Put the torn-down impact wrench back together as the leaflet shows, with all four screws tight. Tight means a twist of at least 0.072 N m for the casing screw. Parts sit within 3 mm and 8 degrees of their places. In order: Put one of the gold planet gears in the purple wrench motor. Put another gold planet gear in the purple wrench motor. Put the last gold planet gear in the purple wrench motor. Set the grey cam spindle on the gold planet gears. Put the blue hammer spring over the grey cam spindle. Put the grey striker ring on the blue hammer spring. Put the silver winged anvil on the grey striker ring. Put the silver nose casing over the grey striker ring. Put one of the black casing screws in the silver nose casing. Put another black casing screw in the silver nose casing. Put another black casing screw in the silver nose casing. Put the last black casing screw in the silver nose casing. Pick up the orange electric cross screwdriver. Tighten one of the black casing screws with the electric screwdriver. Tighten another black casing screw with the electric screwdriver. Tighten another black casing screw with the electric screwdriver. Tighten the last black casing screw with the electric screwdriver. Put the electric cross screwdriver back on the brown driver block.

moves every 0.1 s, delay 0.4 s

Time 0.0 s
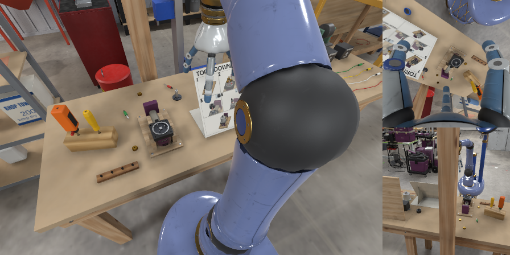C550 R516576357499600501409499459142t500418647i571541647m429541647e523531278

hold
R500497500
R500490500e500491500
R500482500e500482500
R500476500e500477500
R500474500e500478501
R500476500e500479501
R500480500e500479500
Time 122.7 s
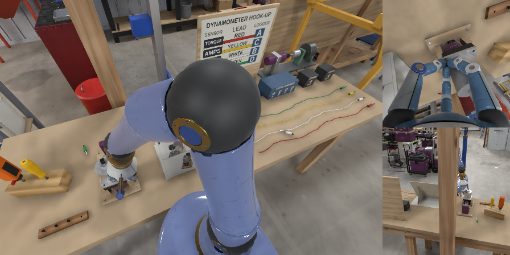C550 R442653317473595513410470532005t500491646i509505647m491506646e506534284

R499500500i493498497
hold
R499500500
R499500501
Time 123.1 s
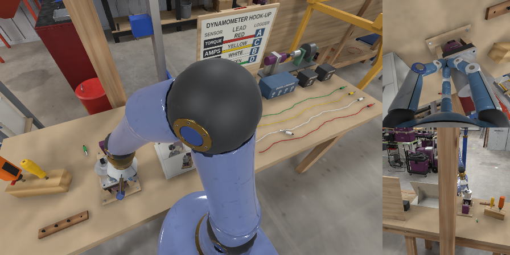C550 R442653317473595513410470533005t500490646i509505647m491506646e506534284

hold
hold
R500501500
R501501499
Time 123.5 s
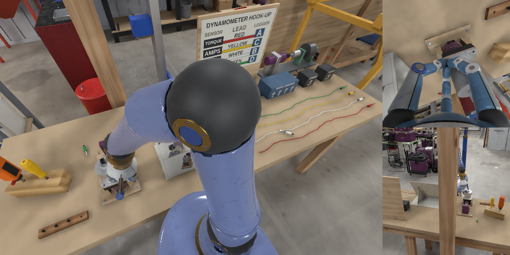C550 R442653317473595513410470533005t500490646i509506647m491506646e506534284

R501500499
hold
R501500500
hold
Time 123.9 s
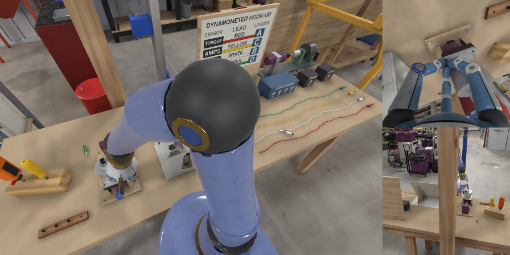C550 R441653317473595513410470533005t500490646i509506647m491506646e506534285

R501500501m505496498
hold
R500501501
R499500501
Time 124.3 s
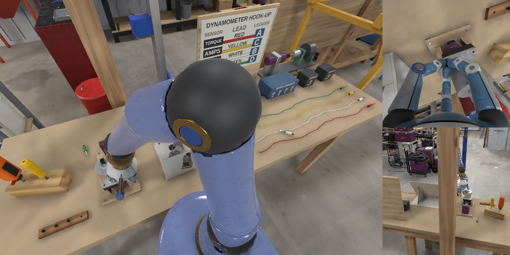C550 R442653317473595513410470532005t500490646i509506647m491506646e506534284

R498500501
hold
Ri495496497m507497497
hold
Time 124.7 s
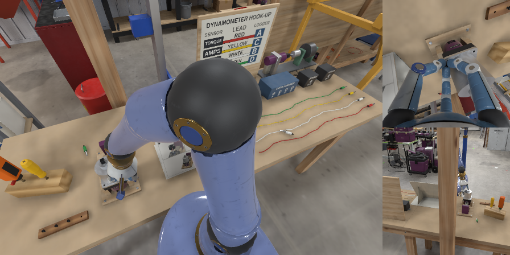C550 R442653317473595513410470532005t500490646i508506647m490506646e506534284

hold
hold
R499500500
hold
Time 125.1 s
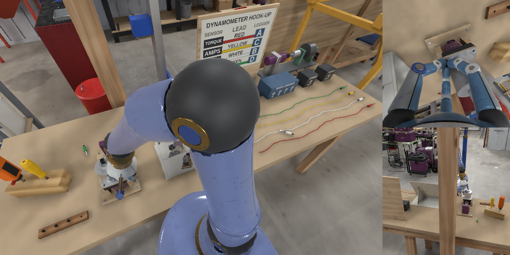C550 R441653317473595513410470532005t500491646i508506647m490506647e506534285

hold
R501500501
hold
R501500501
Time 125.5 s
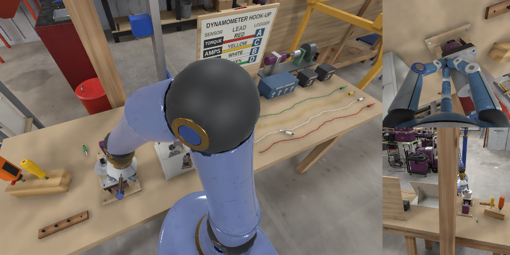C550 R441653317473595513410470533005t500490646i509505647m490506647e506534285

R501501500
R502501500
Rt500503499i494498497m507496496
R501500499
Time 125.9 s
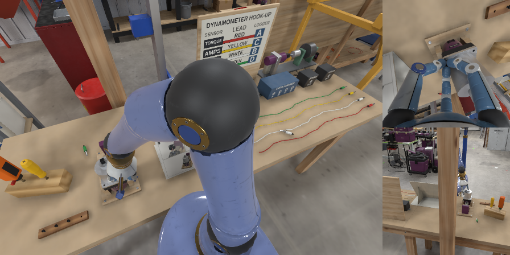C550 R441653317473595512410470532005t500490646i509505647m490506647e506534285

R500500498
hold
R500500499
R499500499
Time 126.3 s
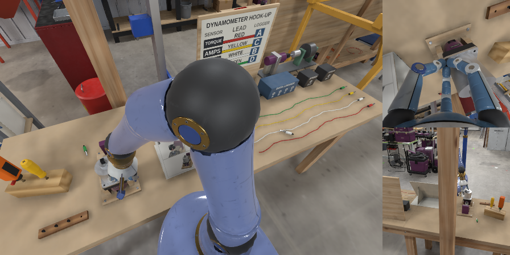C550 R442654318473595512410470533004t500490646i509505646m490506647e506534285

hold
R499501500
R499501500
R499500501
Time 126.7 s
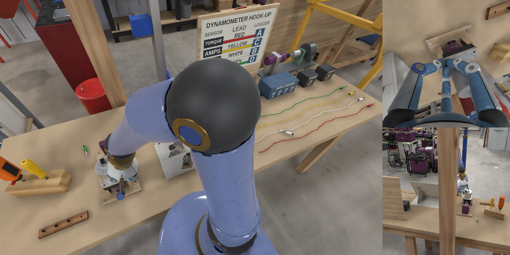C550 R442654317473595513410470533005t500490647i508505646m491506646e506534284

R499500501
R500500502
hold
R500500501
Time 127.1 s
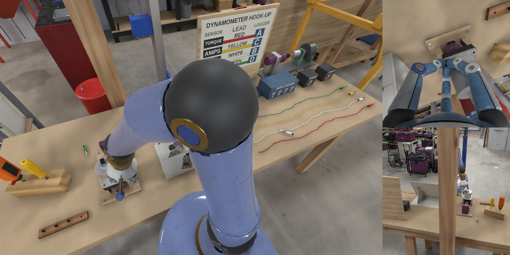C550 R441654317473595512410470533005t500490647i508505646m491506646e505534285

hold
hold
hold
hold
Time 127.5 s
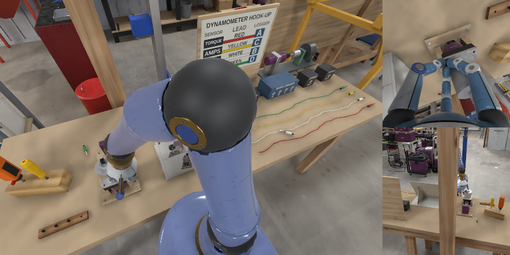C550 R441654317473595512410470532005t500490647i508505646m491506646e505534285

hold
R500500501
hold
R501500501
Ri495498498m506495496
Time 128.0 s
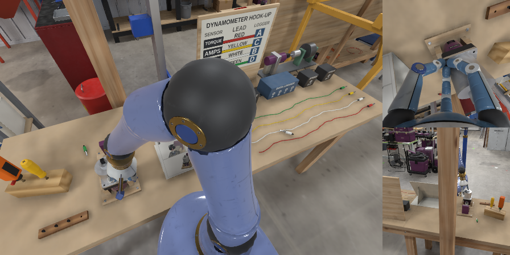C550 R441654317473595512410470533005t500490647i508505646m491506646e505534285

R502500500
R502501499
hold
R501500499
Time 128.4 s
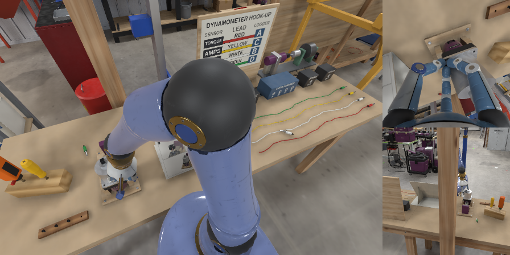C550 R441654318473595512410470532005t500490647i508505646m491506646e505534285

R501500499
R500501499
hold
R499500500
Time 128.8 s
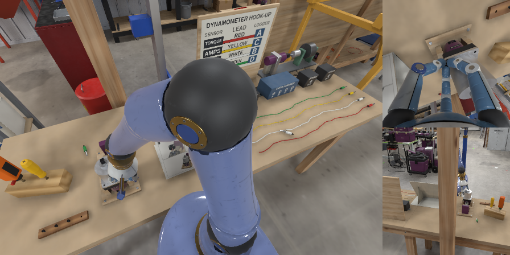C550 R442654317473595513410470533005t500490647i509505647m490505646e505534285

hold
R498500500
hold
R498500501i495497497m506497497
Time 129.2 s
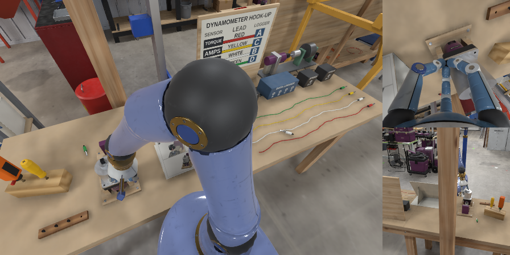C550 R442654317473595513410470532005t500490647i509505647m490505646e505534285

hold
R500500501
R500500501
hold
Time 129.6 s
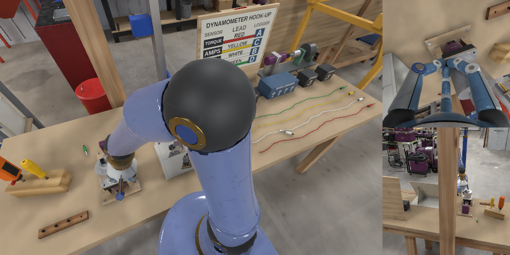C550 R441654317473595513410470533005t500490647i509505647m490505646e505534285

hold
hold
hold
R501500500
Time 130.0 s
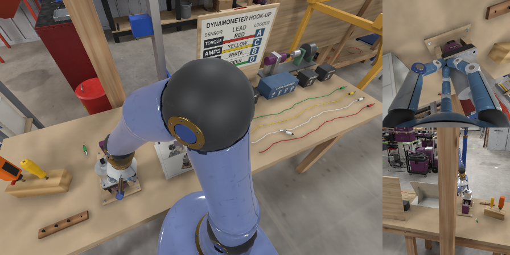C550 R441654317473595512410470532005t500490647i509505647m491505646e505534285

hold
R501501501
R502501501
hold
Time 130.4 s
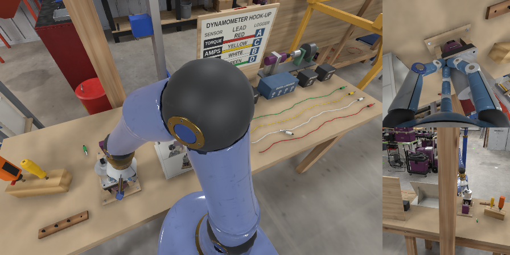C550 R441654317473595512410470533005t500490647i509505647m491505646e505534285

R502500500t500504498i494497497m504498498
R502500500
R502500500
R502500499
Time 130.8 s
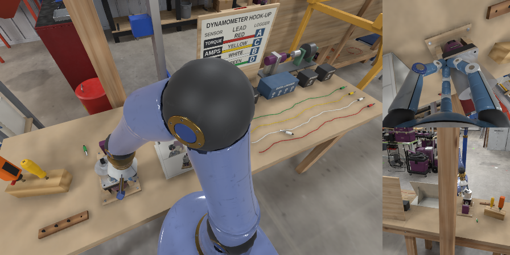C550 R442655318473595513410470533003t500491646i509505646m492505646e505534285

R501500498t500501499i495498497m504498498
R500500497t500502499m505497497
Ri494497497
R499501498i493497497
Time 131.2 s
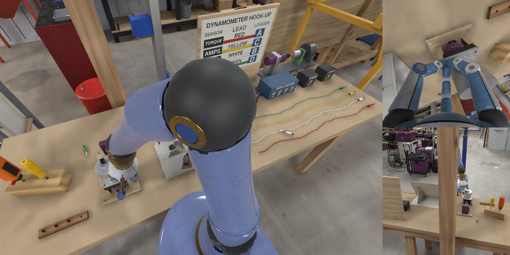C550 R442655318473595513410470533002t500493645i509505646m491505646e505534285

hold
R499500499i493498497
R499500500
R498500501m507498497
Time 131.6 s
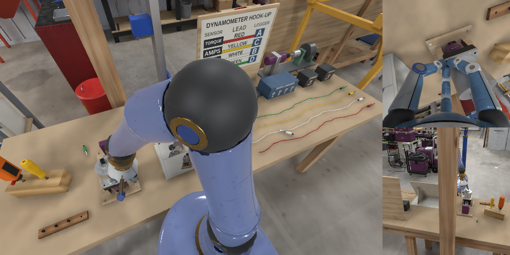C550 R442655317473595513410470533004t500492646i510505646m490505646e505534285

R499500502
R500500502m508498497
R500500502
hold
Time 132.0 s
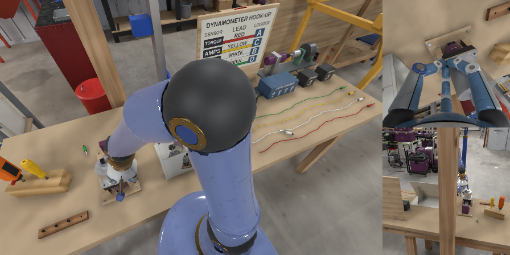C550 R441655316473595513410470533004t500492646i509505647m489505646e505534285

hold
hold
Rt500501499i496499498m504499498
Rt500501500i499500500m501500500
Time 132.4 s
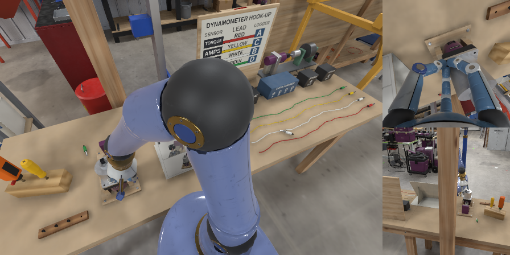C550 R441655317473595512410470532004t500492646i509505647m490506647e505534285

Rt500499500i501500500m499501500
Rt500498500i501501500m498501500
Rt500497500i502501500
Rt500497500m498501500
Rt500497500i502501500
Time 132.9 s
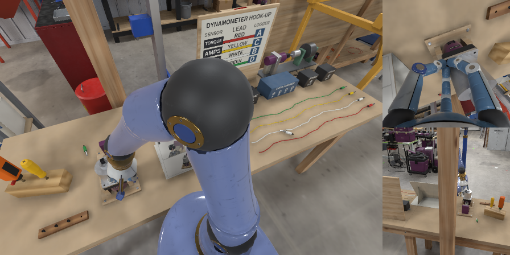C550 R441655317473595512410470533005t500492646i510505647m489506647e505534285

Rm500501500
hold
Rt500499501m501500500
R501498500t500498501
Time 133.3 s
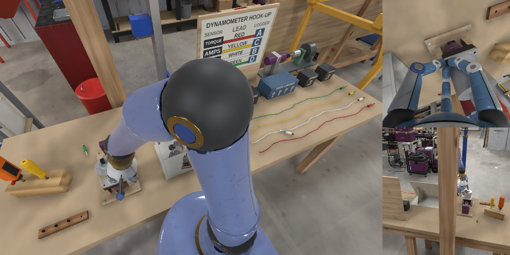C550 R441655317473595513410470533010t500489646i512506647m487507647e505534285

R502496499
R503492499
R503488499i500501500
R503486498t500496500i503503500m497502500
R503486498
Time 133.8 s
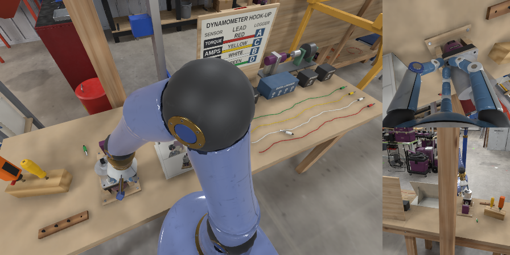C550 R442654317473595512410470533013t500486646i513507647m487508647e505534285

R502490499
R501495500
R500499500500500500500
hold
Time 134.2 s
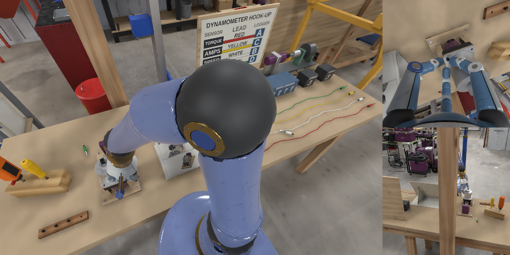C550 R443649316473595513410470533016t500484647i514508647m486508647e509533283

hold
R503500488500499499500
R505502474500497498500
R501506459500494496500
R491512452500490494500
